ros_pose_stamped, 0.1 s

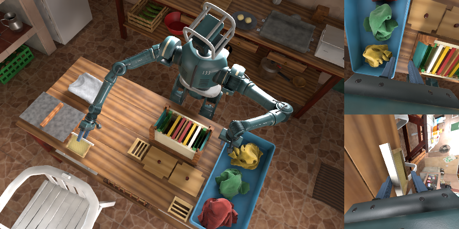R 703 -471 56, 84 -1 -54, 54 0 84, 50. L 402 335 303, 0 0 -100, -1 -100 0, 36. Base. Camera 1020 252 1548, -45 -18 -88, -47 88 6
right_pose: {position: {x: 0.7029, y: -0.4706, z: 0.0560}, orientation: {x: 0.623, y: 0.619, z: 0.337, w: 0.339}}
right_gripper: {position: 0.0500}
left_pose: {position: {x: 0.4018, y: 0.3347, z: 0.3028}, orientation: {x: -1.000, y: 0.006, z: 0.002, w: 0.001}}
left_gripper: {position: 0.0357}
base: {forward: 0.0000, left: 0.0000, turn_left: 0.000}

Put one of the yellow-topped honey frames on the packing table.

right_pose: {position: {x: 0.6996, y: -0.4711, z: 0.0457}, orientation: {x: 0.623, y: 0.619, z: 0.337, w: 0.339}}
left_pose: {position: {x: 0.4016, y: 0.3345, z: 0.3030}, orientation: {x: -1.000, y: 0.006, z: 0.002, w: 0.001}}
base: {forward: -0.0001, left: -0.0002, turn_left: 0.000}
